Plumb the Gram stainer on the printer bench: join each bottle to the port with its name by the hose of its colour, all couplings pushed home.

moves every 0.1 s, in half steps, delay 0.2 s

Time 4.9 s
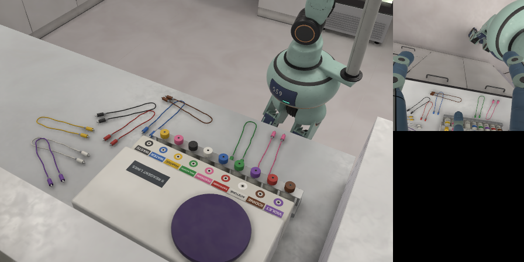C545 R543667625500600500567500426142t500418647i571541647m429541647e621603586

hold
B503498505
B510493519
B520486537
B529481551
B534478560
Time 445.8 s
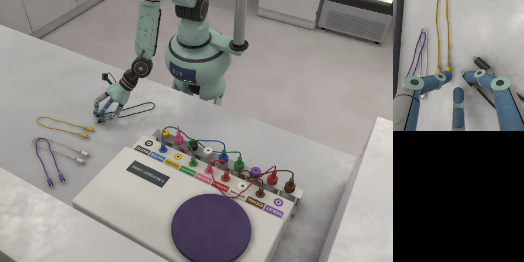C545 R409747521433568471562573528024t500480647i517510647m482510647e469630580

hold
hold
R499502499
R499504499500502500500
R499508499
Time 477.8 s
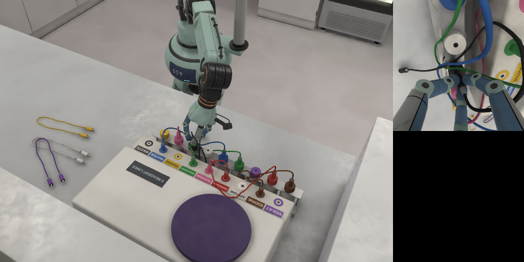C545 R499726467476597494414475456009t500493646i510510648m489513648e504656556

R503514500
R503516500
R500518500
R500518500
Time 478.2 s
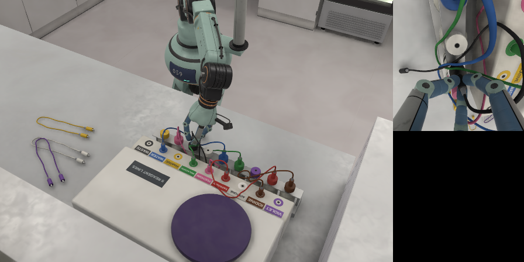C545 R499726467475597493414475456009t500494645i510510648m489514648e504656557

R500514500
R499512499
R497510497
hold
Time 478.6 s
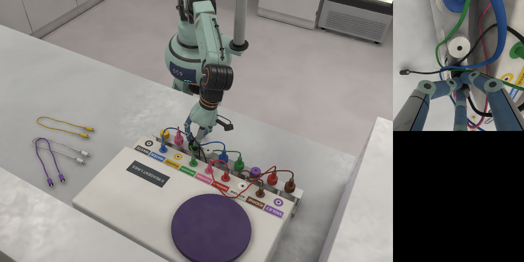C545 R500727468476597494414475456003t500500642i511505647m487511649e504656557

R494508497t500486507
Rt500481509
Rt500480509
Rt500494503
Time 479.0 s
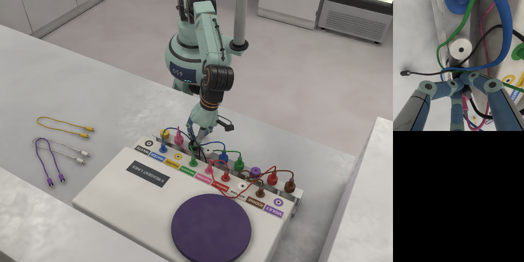C545 R500728468476597494414475456000t500500642i510505647m489502647e504656557

Rt500496502i492499496m510501496
Rt500492501i504506501m496507501
R500502500t500485501i509510501m490510501
R500498500t500482501i510512500m489512500
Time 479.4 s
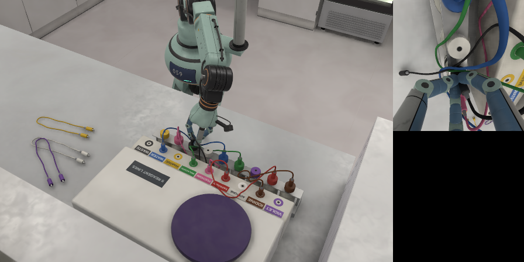C545 R500728467476597494414475456003t500493646i510502646m489500646e504656557

R500492500t500490500i509510500m491511500
R501490501499500501500t500499500i503503500m499505500
R503492503493498510500t500503500i500499500m502500500
R503494503488498521500t500503500i498497500
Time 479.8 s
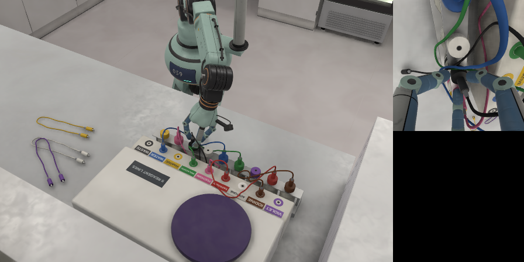C545 R500727467476597494414475456031t500476646i519513646m479512646e504656557

R503492500483500526500m502498500
R501494499481500529500
R500496500481498531500
R500496500482498530500
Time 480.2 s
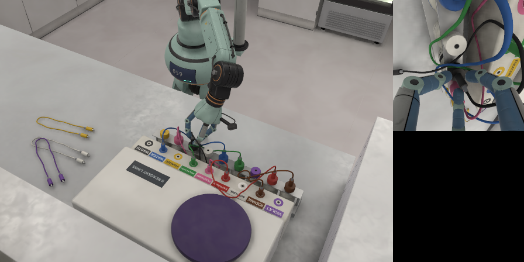C545 R500725467461591484419458459025t500480646i518510646m482511646e507650560

R500496500485500524500
R500500500489500517500
R499502501494498509500
hold
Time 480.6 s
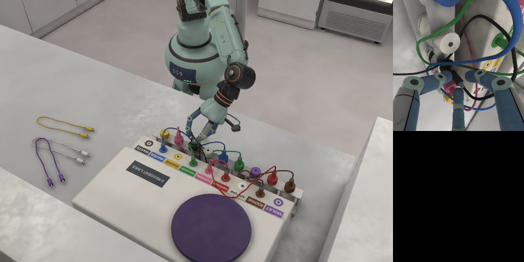C545 R499724467444579473430438465025t500480646i518510646m482510646e512646563

R500500500499500501500
hold
hold
R500498500
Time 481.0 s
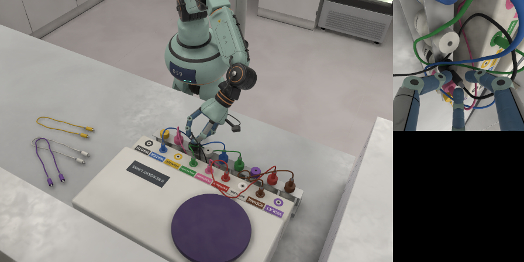C545 R499724467442576471432436466025t500480646i518510646m482510646e513646563

R501496501
hold
R503498500
hold
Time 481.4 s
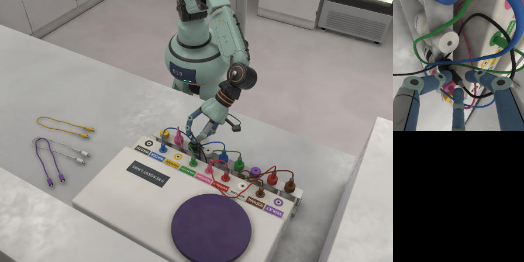C545 R499724467442576471432436466025t500480646i518510646m482510646e513646563

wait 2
Ri491495498m509495498
hold
Ri491495497m509495497
Ri491495496m509495496
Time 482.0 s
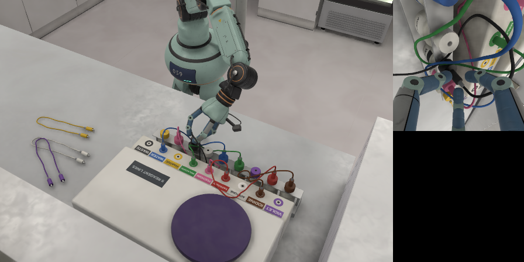C545 R499724467442576471432436465023t500480646i516509646m483510646e513646564

Ri491495496m509495496
R500500500i491495496m509495496
Ri492497497m508497497
hold
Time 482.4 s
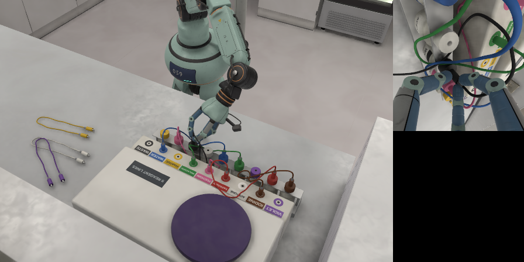C545 R499723467442576471432436466011t500480646i509504644m490505644e513646564

hold
hold
R501504501
R503504500
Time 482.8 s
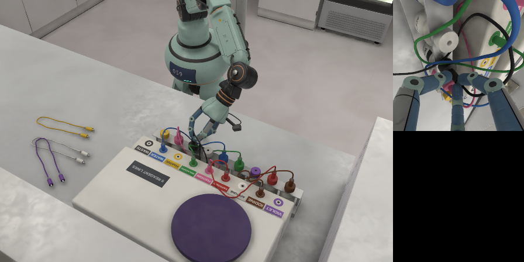C545 R499723467442576471432435466010t500480646i509503644m490504645e513646564

R503506500
R503508500
R501510501
R500510500
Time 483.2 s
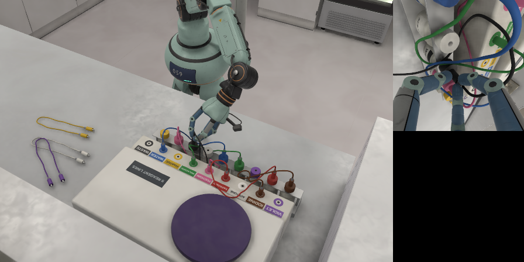C545 R500723467442576471432435466010t500480646i508503644m490504645e513646564

R500512500
R500514500
R500516500
R499516499
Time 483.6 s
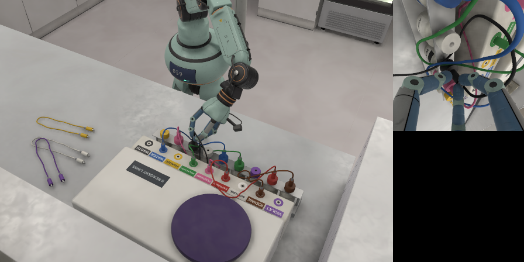C545 R500724468442576471432435466011t500480646i508504645m491505645e513646564

R499516499
R499516499m508495496
R500518500i492495496m508494496
hold
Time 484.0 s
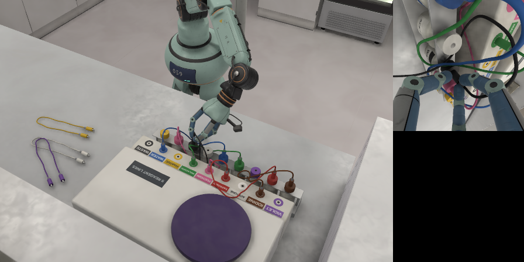C545 R500724468442576471432435466012t500480646i508505645m491507645e513646563

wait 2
R499510499
R499502499
R499498499
R499494499
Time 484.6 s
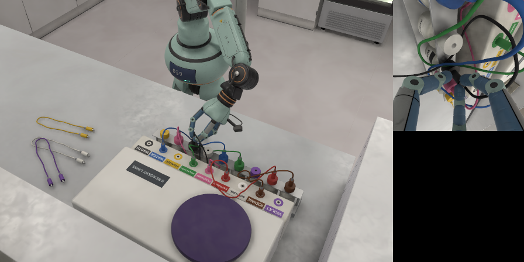C545 R500724468442576471432435466012t500480646i509506645m491507645e513646564

R500494500
R501492499i493498496m508497496
R503494500i493499497m507497497
Ri494501498
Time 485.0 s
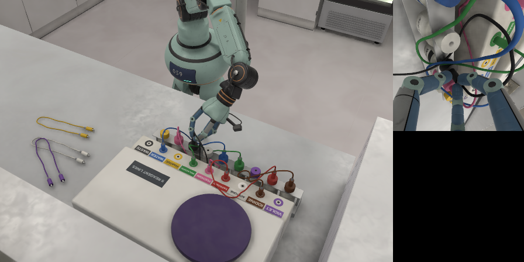C545 R500723467442576471432436466010t500480646i508502645m490504645e513645564

Ri495501499
Rm505499498
hold
hold
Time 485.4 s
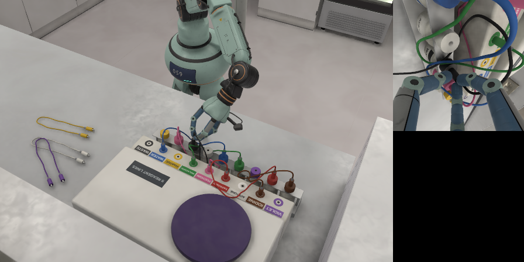C545 R500723467442576471432436465008t500480646i507502644m492502645e513645564

hold
R507490504i513510502m489510502
R517478508i515512502m488511502
R527460512i514510502m488511502
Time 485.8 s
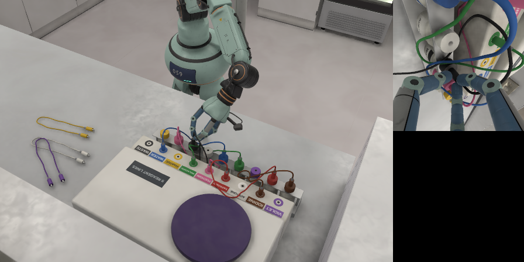C545 R500723468442576471432436465008t500480646i507502645m492502645e513645564

R534448516i505503501m496503501
R537436519i499499500m500499500
R536432518501500499500m502498500
R524452512507496498500i498498500
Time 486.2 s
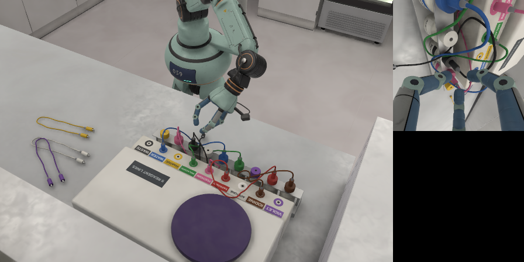C545 R506713471442576471432435466028t500480646i520512647m481512647e515641567

R510476507513492498500m501499500
R506486506520486497500
R506484506524480495500
R506484508527478495500
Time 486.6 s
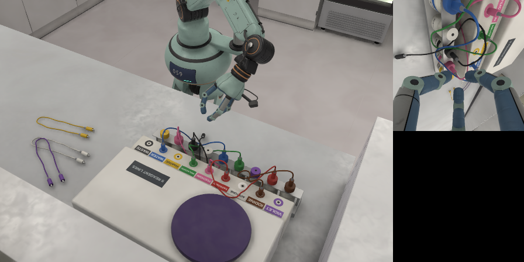C545 R511704473445579474433439458024t500480646i517510646m483510647e517638570

R503486511528478494500
R503490511527478493500
R502492513524476493500
R502494516524476493500
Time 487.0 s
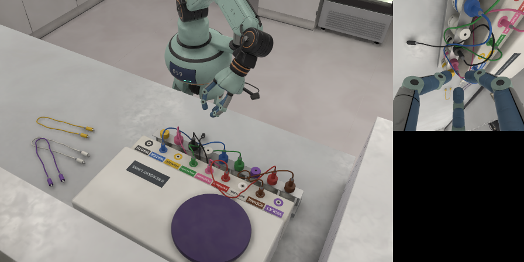C545 R512700476452586482440452436024t500480646i517510647m483510647e515639569

R500496520525478491500
R500498520525478491500
R499500521525476491500
R498504525524476490500
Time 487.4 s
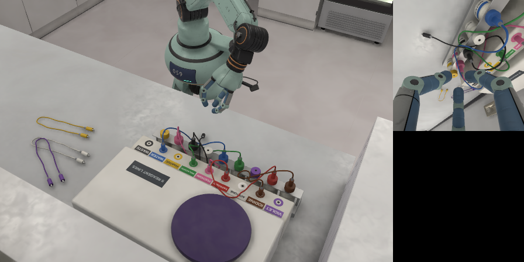C545 R513699480460591490450469419024t500480646i517510647m483510647e514638569

R496506527524478490500
R495510528524478490500
R495514526524478490500
R495514526525478488500
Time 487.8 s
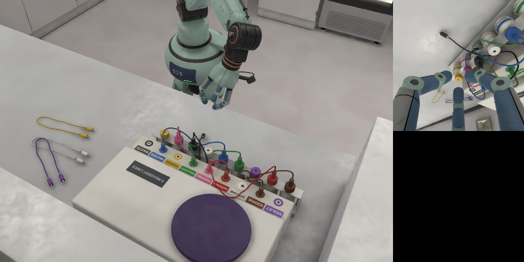C545 R513701485467595501465489407024t500480646i517510647m483510647e511638569

R495518526524478487500
R495522523522478486500
R493526521525478485500
R495536520525480485500
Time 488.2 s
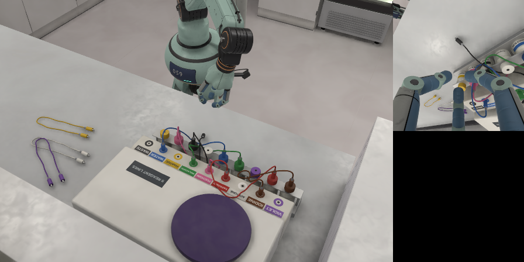C545 R512704491475596513481508402024t500480646i517510647m483510647e509638568

R493544518524482484500
R492552517524482484500
R489562514524482484500
R489572511524484484500
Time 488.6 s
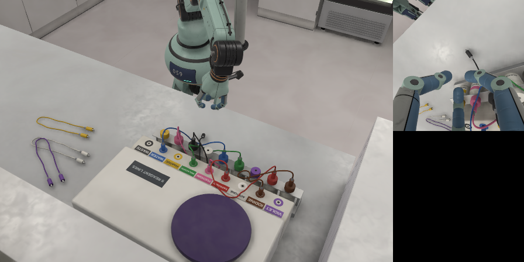C545 R510713496483595527499527404024t500480646i517510647m483510647e506642565

R490582510524488484500
R490580502517492488500
R493574499513496493500
R496556496
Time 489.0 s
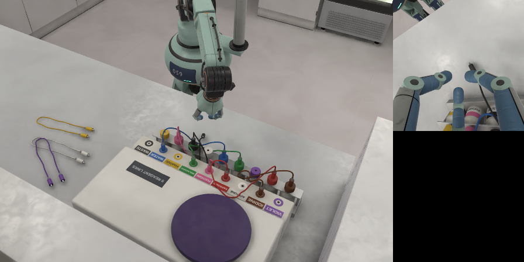C545 R508729499490590542513543411024t500480646i517510647m483510647e504653558

R497538494503500500500
R499520499
hold
hold
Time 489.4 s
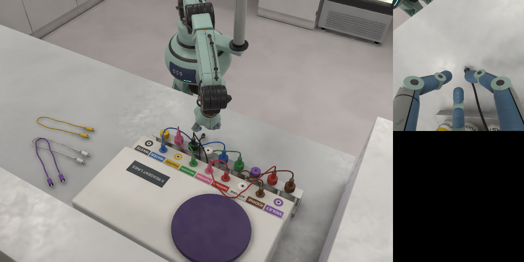C545 R507740498492588546515547413024t500480646i517510647m483510647e503664553

hold
R500502500496506499500
R500506500490514499500
R499512501484520499500
